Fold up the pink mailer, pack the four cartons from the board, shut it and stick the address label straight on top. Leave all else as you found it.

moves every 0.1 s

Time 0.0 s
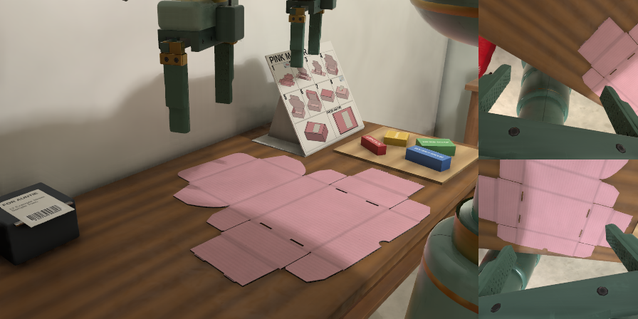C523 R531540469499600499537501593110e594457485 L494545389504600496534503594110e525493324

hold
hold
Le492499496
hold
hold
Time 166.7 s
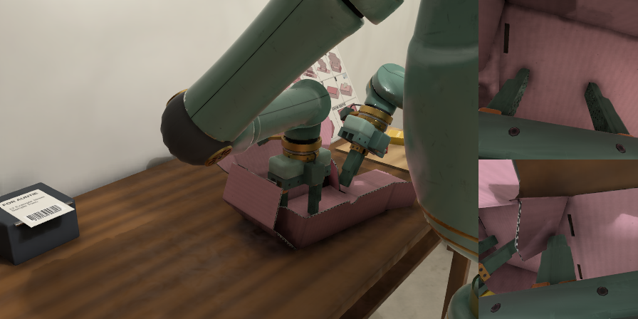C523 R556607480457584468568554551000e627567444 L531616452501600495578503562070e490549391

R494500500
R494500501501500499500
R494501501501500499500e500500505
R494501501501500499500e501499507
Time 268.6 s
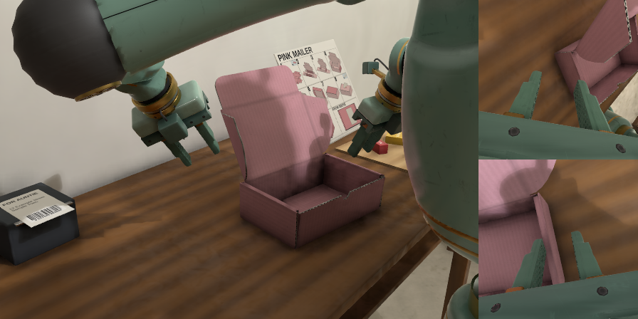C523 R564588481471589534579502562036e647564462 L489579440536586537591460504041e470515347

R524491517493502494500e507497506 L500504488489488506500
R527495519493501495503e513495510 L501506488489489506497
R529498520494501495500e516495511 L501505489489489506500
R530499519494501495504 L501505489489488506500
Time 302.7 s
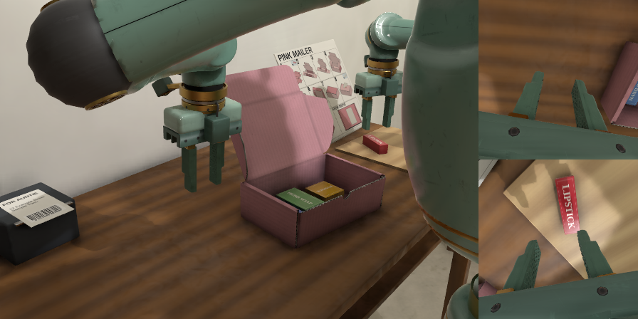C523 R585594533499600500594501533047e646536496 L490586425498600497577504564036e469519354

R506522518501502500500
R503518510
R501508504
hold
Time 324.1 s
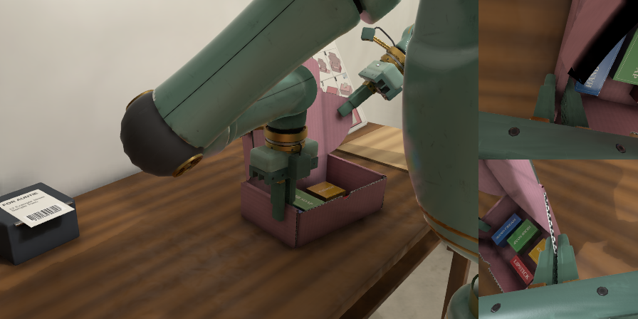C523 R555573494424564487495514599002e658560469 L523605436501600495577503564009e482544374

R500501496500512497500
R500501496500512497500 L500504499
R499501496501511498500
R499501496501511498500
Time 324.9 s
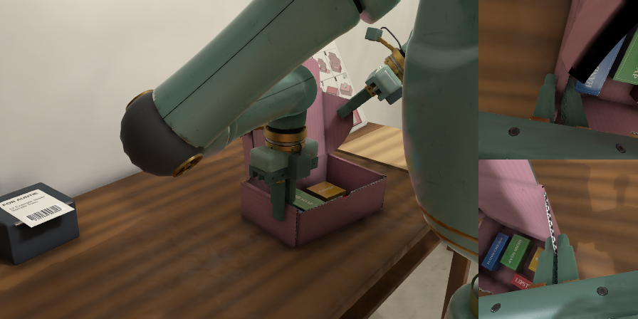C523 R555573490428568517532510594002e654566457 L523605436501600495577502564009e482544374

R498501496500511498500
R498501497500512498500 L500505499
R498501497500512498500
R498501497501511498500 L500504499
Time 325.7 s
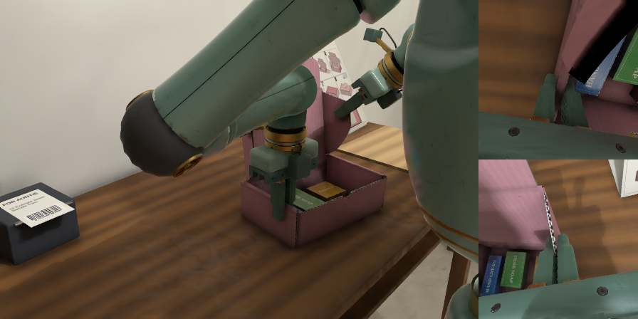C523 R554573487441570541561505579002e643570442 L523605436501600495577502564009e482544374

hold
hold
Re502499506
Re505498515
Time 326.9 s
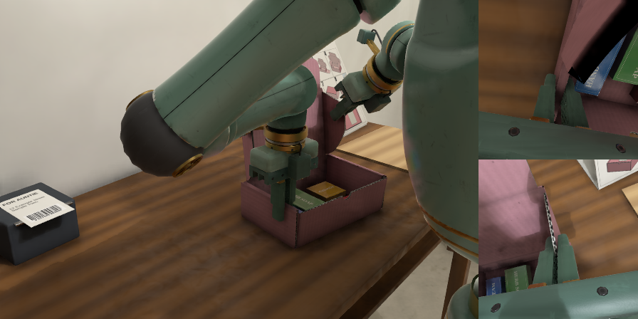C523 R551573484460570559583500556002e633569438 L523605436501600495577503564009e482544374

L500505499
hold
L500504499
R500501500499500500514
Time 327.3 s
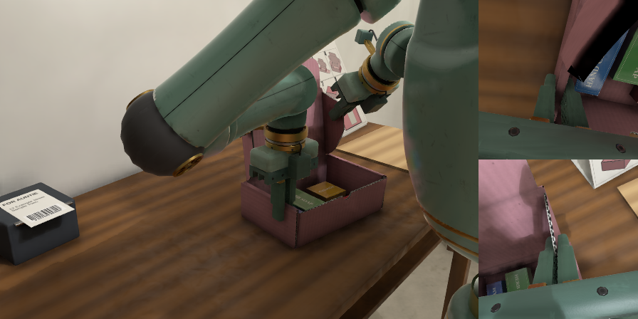C523 R551573484463570561585499553002e632569437 L523605436501600495577503564009e482544374

R501501501499496500507
R502502502499489501508
R504501503498485502500
R505500503498483502505
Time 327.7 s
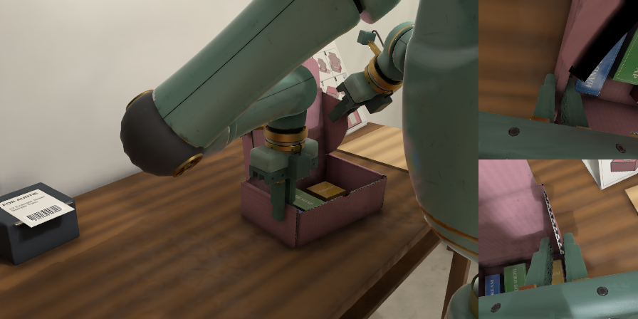C523 R552573485454571554577501563015e637569442 L523605436501600495577503564009e482544374

R505499503498482502500
R505499503498483502500
R507499502498483503500e528494527
R508498501498484503503e529492528
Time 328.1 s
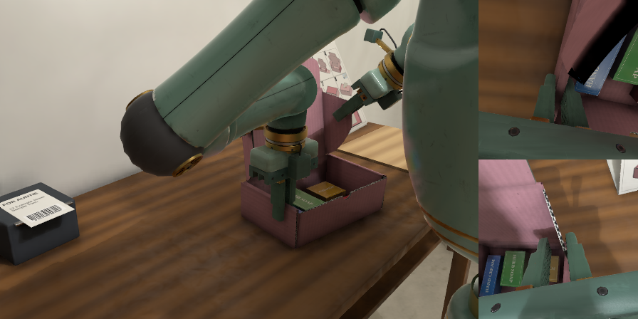C523 R555573486440570539559505580020e648568451 L523605436501600495577502564009e482544374

R510497502498485502500e528490525
R512495501498486502500
R514494501499487502500
R515493501499488501500 L500505499
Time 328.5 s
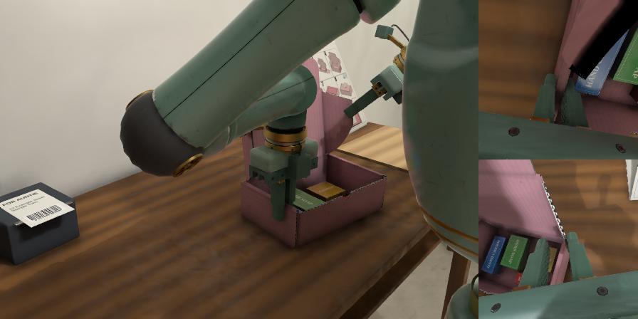C523 R560571487432569525541509591023e660564461 L523605436501600495577502564009e482544374

R515493501499489501500
R514494503498489502503
R511496505498488502500 L500504499
R507499508498487502496
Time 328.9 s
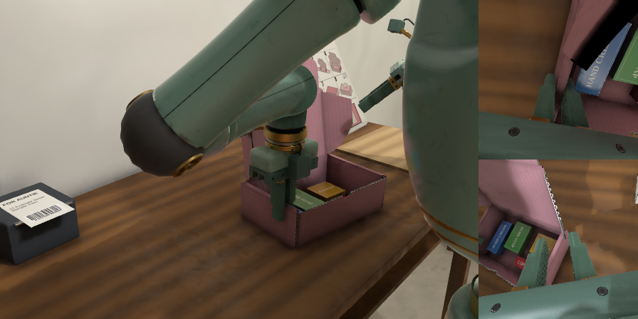C523 R566569489427568511526511596026e669558467 L523605436501600495577503564009e482544374

R503502510498486503500
R500504512498485504497
R498505514498485504500
R498505515498485504500
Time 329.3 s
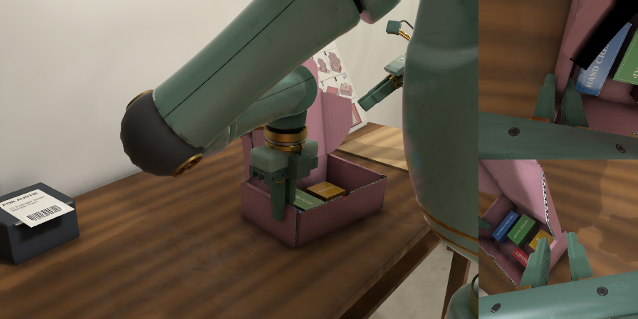C523 R566570494423564494504515599022e673552474 L523605436501600495577503564009e482544374

R498505516498485504500
R497505515498485504500
R497505514499485504503
R497506514499485504500
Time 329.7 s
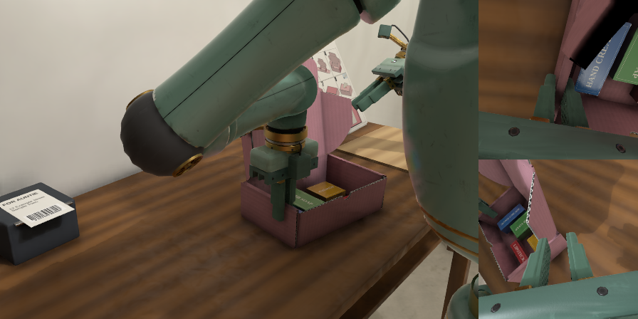C523 R565573501423559475482517597023e669549480 L523605436501600495577503564009e482544374

R497505513498485504500
R497504509498484503496
R496503505498484503500
R495503500498484504500
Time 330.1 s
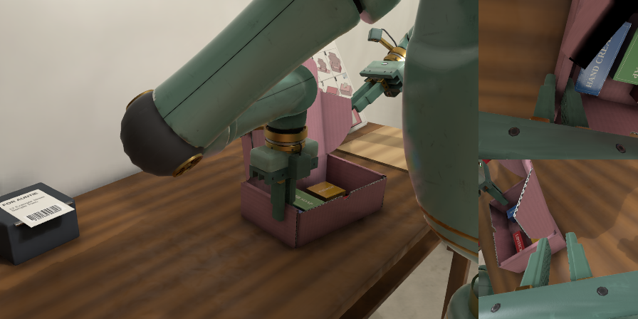C523 R563575506428554457460518590021e660547485 L523605436501600495577503564009e482544374

R495502496498484504500
R495501494498484504500
R496500495499488503500
hold
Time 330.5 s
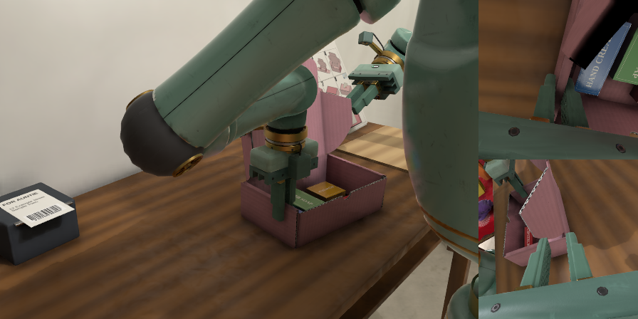C523 R561575504436548440440517578021e650546488 L523605436501600495577503564009e482544374

R499500500500499500500
R500500500
R500500500500500500504
R499501499
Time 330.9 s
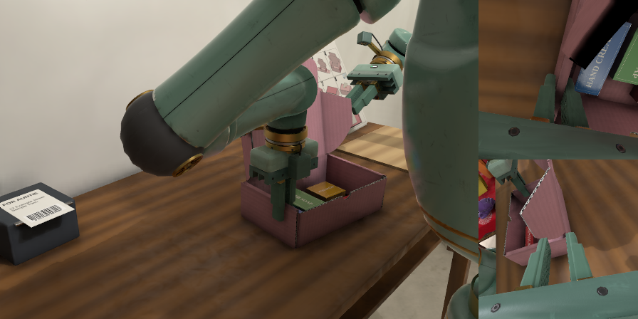C523 R561576504437548440439517578025e649546488 L523605436501600495577503564009e482544374

R497501497500500500497
R496502496
R496502496499500499500
R496503496
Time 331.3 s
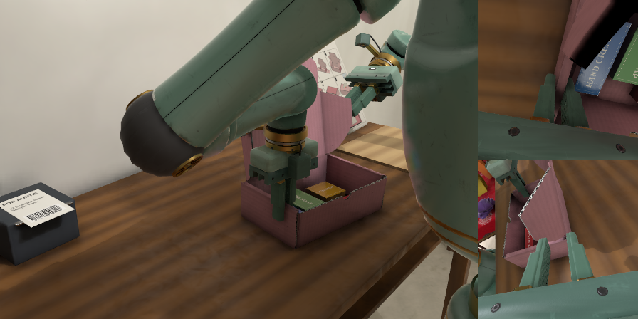C523 R560576503437548440439517578022e649546487 L523605436501600495577503564009e482544374

R496502496
R496502495
R496502496500500500505
R496502496
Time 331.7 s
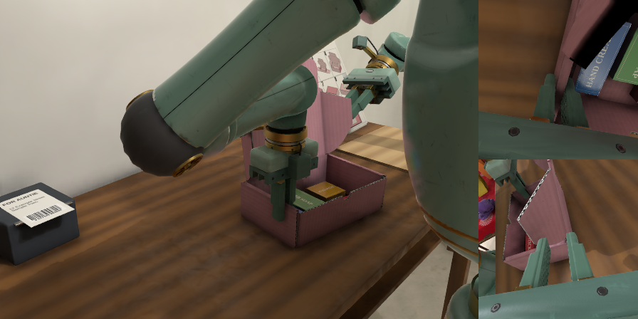C523 R558577501437548439439518577027e648547487 L523605436501600495577503564009e482544374

R496502496500500500497
R496502496
R496502496499500499506
R497502495
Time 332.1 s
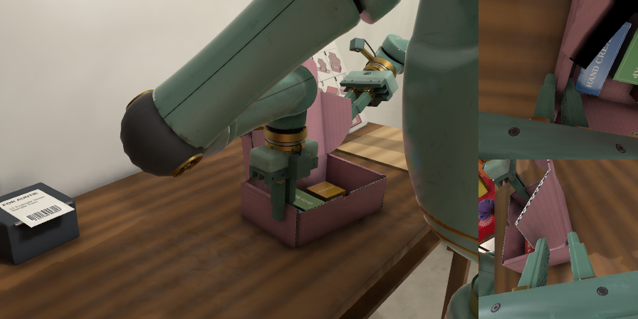C523 R556578500437548439440519577030e647547486 L523605436501600495577503564009e482544374

R497500494500500500500
R498499494501500500509
R497499495500500500500
R496500495
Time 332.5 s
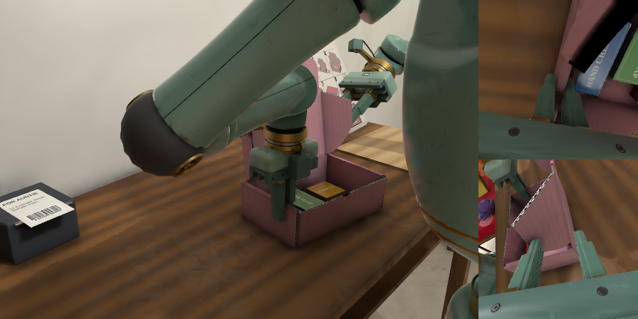C523 R555578497437549439440519577039e647548486 L523605436501600495577503564009e482544374

R496500495
R496500495500500500508
R495500496
R495500496
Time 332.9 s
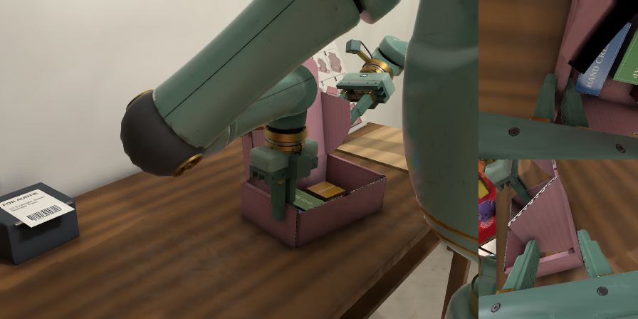C523 R554578495437548439439519577047e646549485 L523605436501600495577503564009e482544374

R495499497500500500505
R495500497
R494500497
R494500496
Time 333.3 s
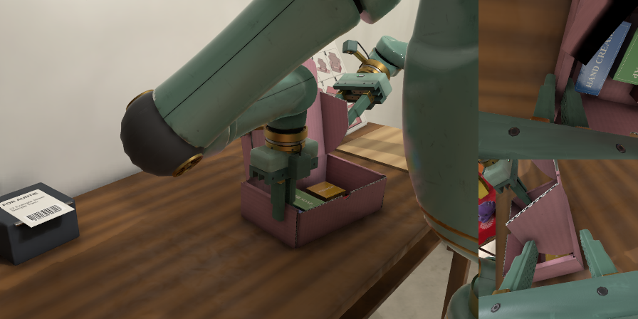C523 R552578494438548439439519577053e644549485 L523605436501600495577503564009e482544374

R494500496
R495500496
R495500497
R494500497
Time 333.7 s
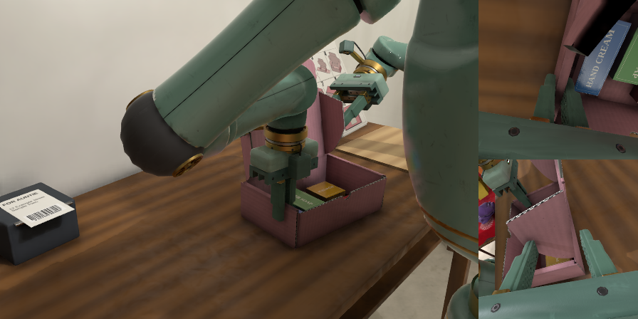C523 R550578493438548439439519577053e643549484 L523605436501600495577503564009e482544374

R494500496500501500496
R495501496
R495501495
R495500495500500500493
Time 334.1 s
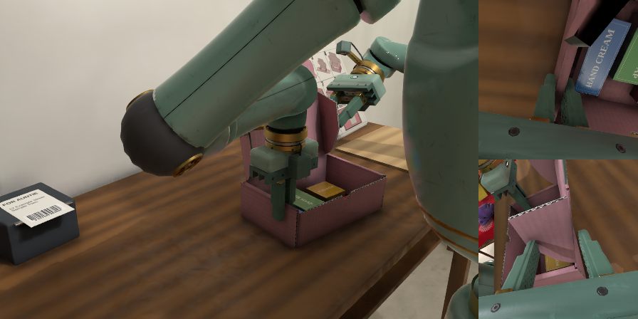C523 R548578491437548439440519577048e642550484 L523605436501600495577503564009e482544374

R494500495
R494500496
R494500496500500500493
R495500496
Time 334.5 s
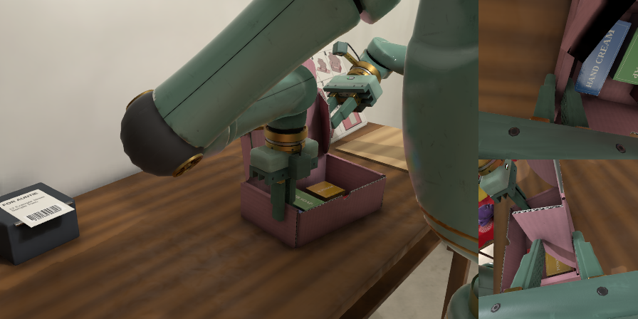C523 R546578490437548439440519577035e641550483 L523605436501600495577503564009e482544374

R494500496
R494500496500500500493
R493500497
R493500497500500500497
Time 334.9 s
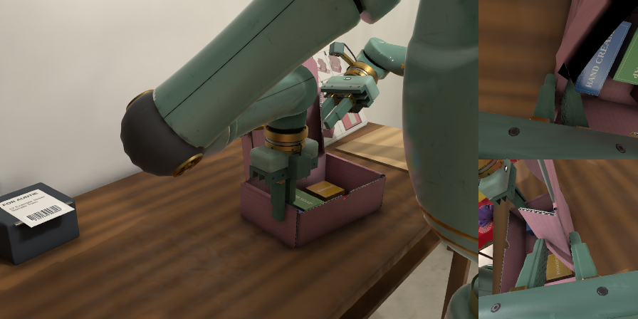C523 R544578489437548439439519577028e639550483 L523605436501600495577503564009e482544374

hold
R498500498
hold
hold
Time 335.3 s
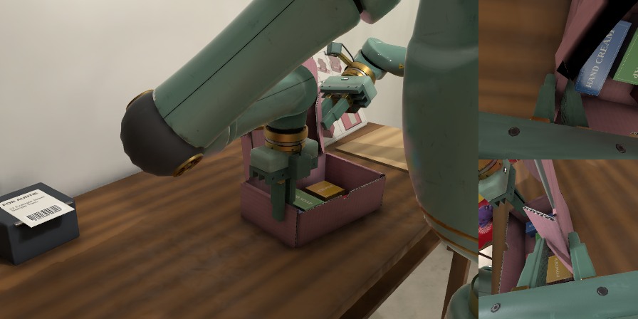C523 R543578488437548439439519577026e638550483 L523605436501600495577503564009e482544374

R507495505500500500512
R514490510500500500518
R518486515
R517486514
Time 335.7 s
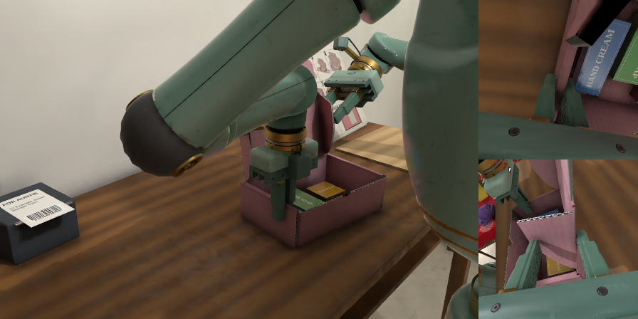C523 R547575492437548439439519577044e642549485 L523605436501600495577503564009e482544374

R514486514
R511485513501500499500
R507483511502500499500
R503482508503499498500
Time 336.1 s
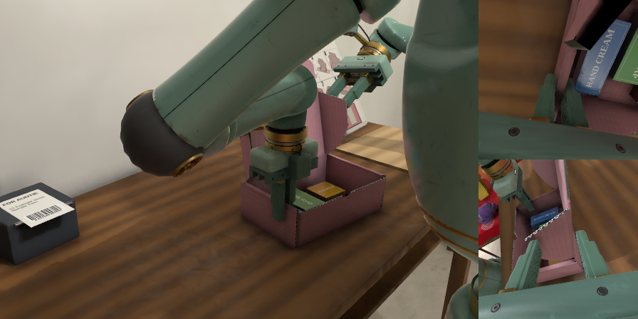C523 R552568497438550440440518578044e646545488 L523605436501600495577503564009e482544374

R498480507505499497500
R494479506505499497500
R492478505506499497500
R492478503506499496503
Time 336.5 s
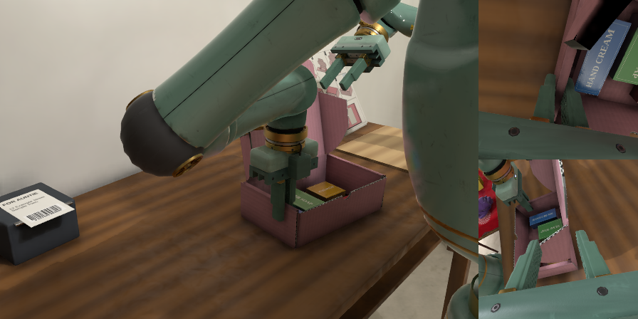C523 R551561499440555442440516578044e644540493 L523605436501600495577503564009e482544374

R492477503506499496500
R491478503506499497496
R490479501506499497500
R490480498505500497500
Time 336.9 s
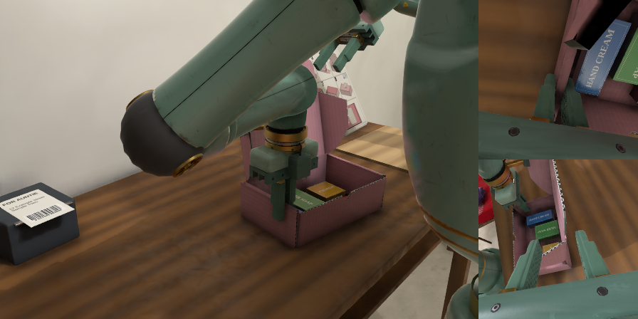C523 R547550500444564447439511578043e640533497 L523605436501600495577503564009e482544374

R488481495505500497500
R487484493505499497500
R491489495
hold
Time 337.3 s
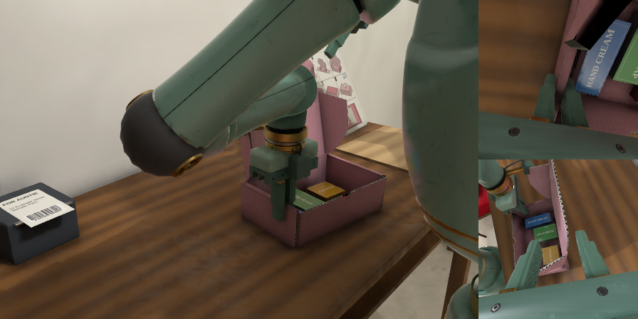C523 R542544498447570451439509579043e635528499 L523605436501600495577502564009e482544374

hold
hold
R495506497499500499503
R490511495499500499495
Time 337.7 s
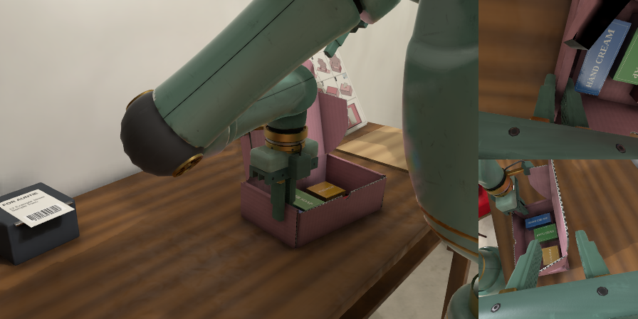C523 R541544498448570451439510579046e635528499 L523605436501600495577503564009e482544374

R488514494499500499500
R488513494498500499500
R488513494498500498500
R489512494498500498463
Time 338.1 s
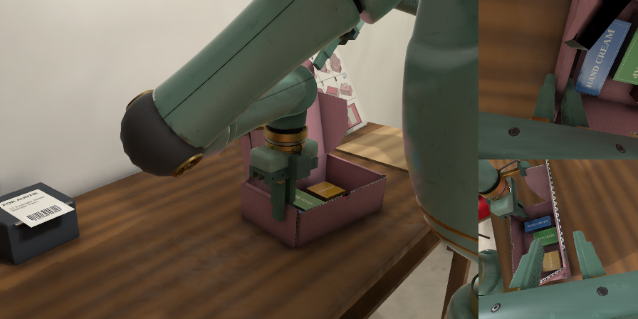C523 R536550495449569449439513578038e629530497 L523605436501600495577503564009e482544374

R494508495498501498500
R499502496497501498500
hold
hold
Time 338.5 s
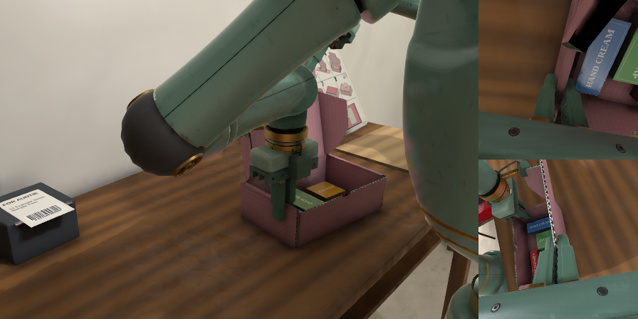C523 R535552494451569447439517578002e628530497 L523605436501600495577503564009e482544374

hold
R499502498502500501500
R500502497505500504500
R501502496508501506500 L500505499
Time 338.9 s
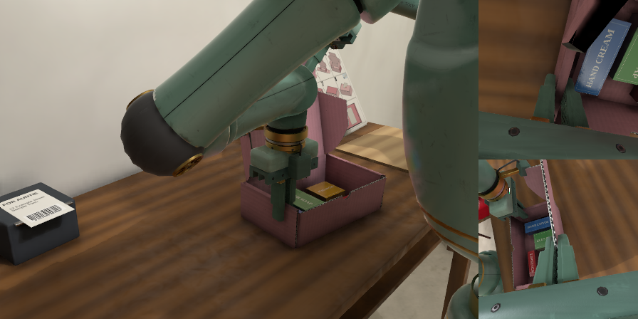C523 R535551494450569449439513578002e629531496 L523605436501600495577503564009e482544374

R502502495509501507500
R501502495510501507500e513515494 L500504499
R501503496510501507500
R501503496510501507500
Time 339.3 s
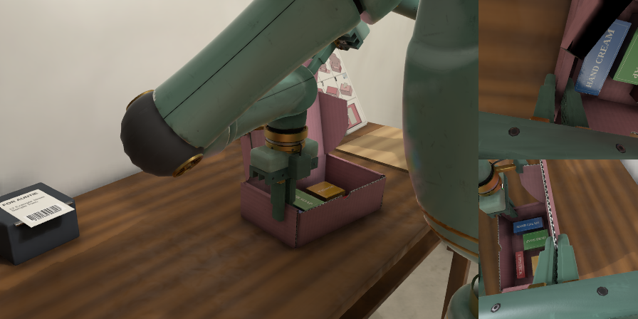C523 R537551492442570458438497579002e634535495 L523605436501600495577503564009e482544374

R501503496510501507500
R501504497510501507500
R501504497510500507500
R501504497510501507500
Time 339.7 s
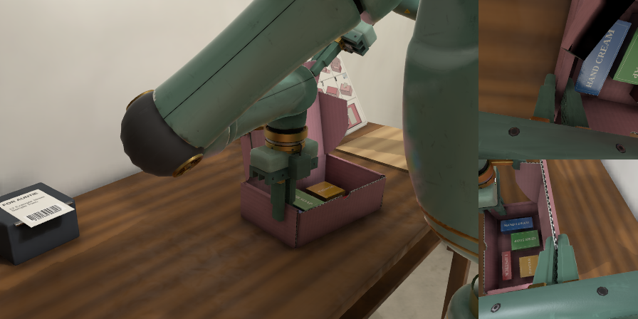C523 R538551490434568468440478577002e639540493 L523605436501600495577503564009e482544374

R501505496510501507500
R501505496510501507500
R501505496510501507500
R501505497510501507500
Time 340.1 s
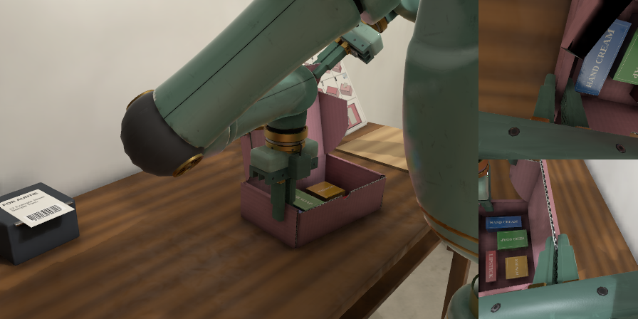C523 R540552488427565478443461573002e644544489 L523605436501600495577503564009e482544374

R500505497509501507500
R500505497509501507500
R501505497509500507500
R501505496509500507500
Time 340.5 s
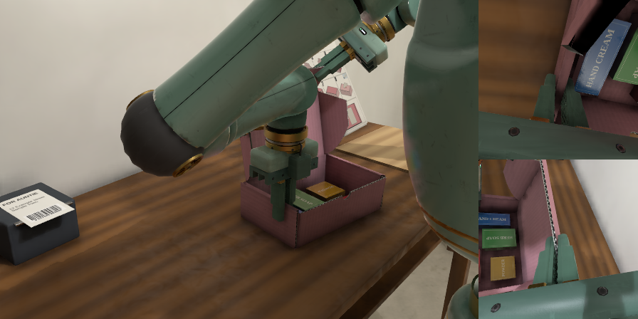C523 R541553487421559486448446566002e648549485 L523605436501600495577503564009e482544374

R501505497509501507500
R500506497509501507500e508514483
R500506497509500506500e508513483
R501505496509500506500
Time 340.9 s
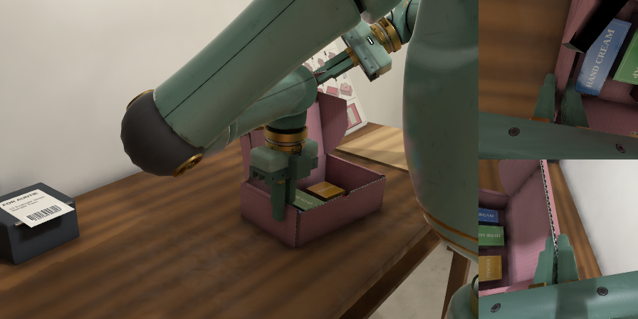C523 R542554486415552493454432558002e652554479 L523605436501600495577503564009e482544374

R500505497508501507500
R500505497509501507500 L500505499
R500505497509500506500
R500505497509500506500
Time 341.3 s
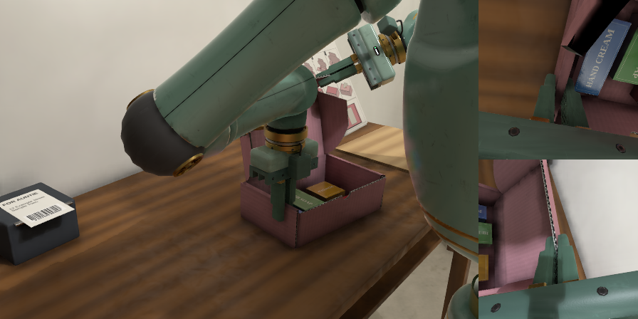C523 R542555485410543500462421548002e656557473 L523605436501600495577503564009e482544374

R500505498509501507500 L500504499
R500506497509501507500
R500505497509501506500
R500505498509501506500
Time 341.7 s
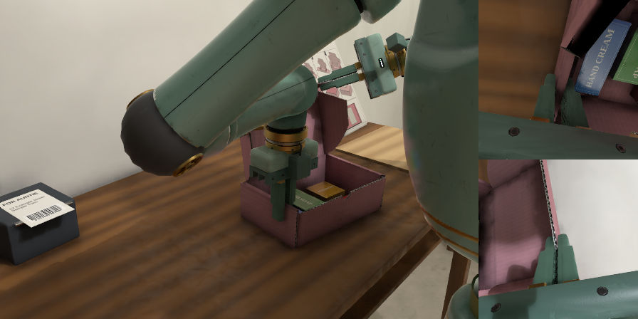C523 R543557484406533505471412537002e660560468 L523605436501600495577503564009e482544374

R499506498509501506500
R499506498509501506500
R499506498509501506500e505506487
R499506498509501506500e504505488
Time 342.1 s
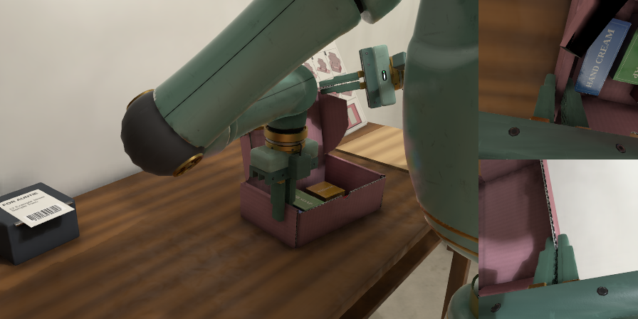C523 R544559483403522509481405525002e664561464 L523605436501600495577503564009e482544374

R499506499509501506500e504504490
R499506499509501506500e503503493
R499506499509501506500e503502495 L500505500
R499506499509501506500e502501496
